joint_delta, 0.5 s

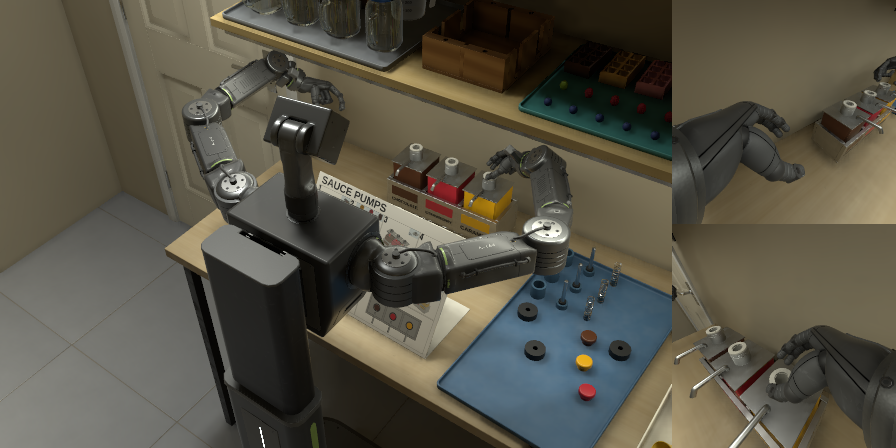R joints 89 44 -92 75 131 -43 7, 625 -116 207, -24 67 -71, 94 35 1, 36, tips 12 15 104, 20 64 106, 5 64 105, -8 34 54, -18 33 49. L joints 98 66 -97 67 139 -63 -11, 580 358 243, -16 -62 -77, -97 26 0, 49, tips 13 -8 104, 20 -70 106, 5 -70 106, -8 -34 55, -18 -33 50. Torso joints 734. Base. Camera -767 -805 1391, 56 50 -66, 62 -78 -6

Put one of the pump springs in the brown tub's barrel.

R516512503498499480503496t500502500i500496500m500499500r500499501l500500501 L500500500501500500500499t500501500i500500500m500500500l500500500 B500500500
